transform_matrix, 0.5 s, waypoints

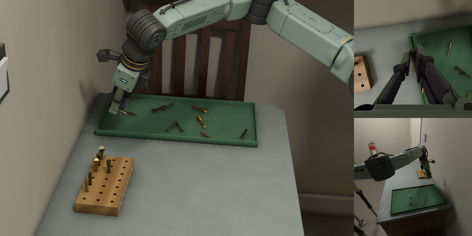R 848 -10 103, 32 -25 -91, -22 -96 18, 10. Base. Camera 635 1270 790, 4 -87 -49, -100 -7 4
matrix: 0.920 -0.221 0.325 0.848 -0.143 -0.958 -0.247 -0.010 0.366 0.181 -0.913 0.103; gripper: 0.010
base: 0.000 0.000 0.000

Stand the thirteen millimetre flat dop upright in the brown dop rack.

matrix: 0.610 -0.247 0.753 0.832 0.031 -0.942 -0.334 0.087 0.792 0.227 -0.567 0.106; gripper: 0.000
